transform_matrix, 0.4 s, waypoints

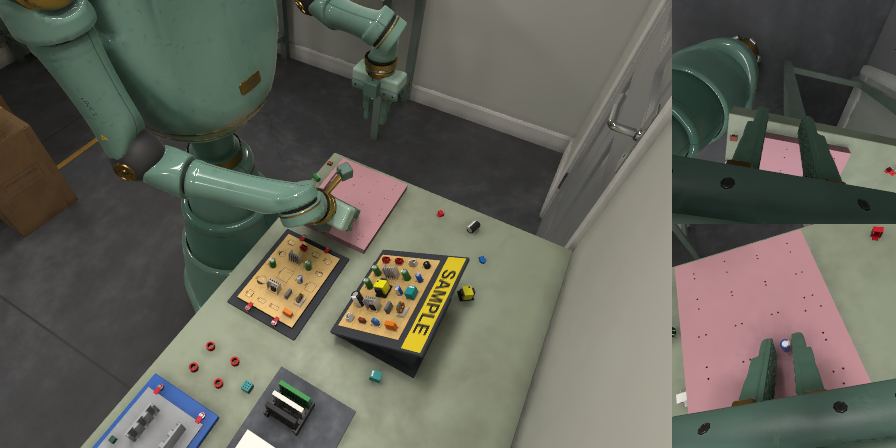R 368 2 839, 14 68 -72, 99 -13 8, 17. L 301 240 907, 0 0 -100, 100 0 0, 30. Base. Camera 650 -555 1585, -30 54 -79, 86 51 1
right matrix: 0.038 0.989 0.142 0.368 0.719 -0.125 0.684 0.002 0.694 0.076 -0.716 0.839; gripper: 0.017
left matrix: 0.002 1.000 0.001 0.301 1.000 -0.002 -0.002 0.240 -0.002 0.001 -1.000 0.907; gripper: 0.030
base: 0.000 0.000 0.000

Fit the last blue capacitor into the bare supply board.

right matrix: -0.212 0.977 0.020 0.370 0.897 0.187 0.401 0.005 0.388 0.102 -0.916 0.841
